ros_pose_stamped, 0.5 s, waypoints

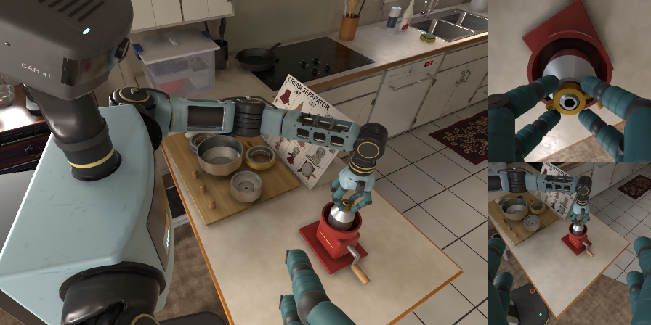R 309 -298 660, 40 75 -53, 89 -45 4, 112, tips 19 -66 131, 19 66 131, -19 66 131, -19 -66 131. L 588 97 217, 0 0 -100, 95 -31 0, 18, tips 18 17 131, 19 -17 131, -19 -17 131, -19 17 131. Base. Camera 198 -347 864, 15 71 -69, 98 -21 0
right_pose: {position: {x: 0.3092, y: -0.2980, z: 0.6602}, orientation: {x: -0.739, y: -0.467, z: -0.422, w: 0.240}}
right_gripper: {position: 0.1117}
right_thumb: {thumb_x: 0.0186, thumb_y: -0.0658, thumb_z: 0.1312}
right_index: {index_x: 0.0186, index_y: 0.0657, index_z: 0.1312}
right_middle: {middle_x: -0.0186, middle_y: 0.0657, middle_z: 0.1312}
right_ring: {ring_x: -0.0186, ring_y: -0.0657, ring_z: 0.1312}
left_pose: {position: {x: 0.5885, y: 0.0972, z: 0.2166}, orientation: {x: -0.808, y: -0.589, z: 0.001, w: 0.003}}
left_gripper: {position: 0.0181}
left_thumb: {thumb_x: 0.0180, thumb_y: 0.0172, thumb_z: 0.1311}
left_index: {index_x: 0.0186, index_y: -0.0171, index_z: 0.1308}
left_middle: {middle_x: -0.0186, middle_y: -0.0165, middle_z: 0.1310}
left_ring: {ring_x: -0.0186, ring_y: 0.0169, ring_z: 0.1308}
base: {forward: 0.0000, left: 0.0000, turn_left: 0.000}

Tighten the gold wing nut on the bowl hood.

right_pose: {position: {x: 0.3094, y: -0.2979, z: 0.6602}, orientation: {x: -0.739, y: -0.468, z: -0.423, w: 0.239}}
left_pose: {position: {x: 0.5886, y: 0.0970, z: 0.2163}, orientation: {x: -0.627, y: -0.779, z: -0.002, w: 0.002}}
left_gripper: {position: 0.0480}
left_thumb: {thumb_x: 0.0191, thumb_y: 0.0326, thumb_z: 0.1307}
left_index: {index_x: 0.0186, index_y: -0.0301, index_z: 0.1308}
left_middle: {middle_x: -0.0186, middle_y: -0.0316, middle_z: 0.1313}
left_ring: {ring_x: -0.0186, ring_y: 0.0299, ring_z: 0.1308}
base: {forward: 0.0001, left: -0.0001, turn_left: 0.000}
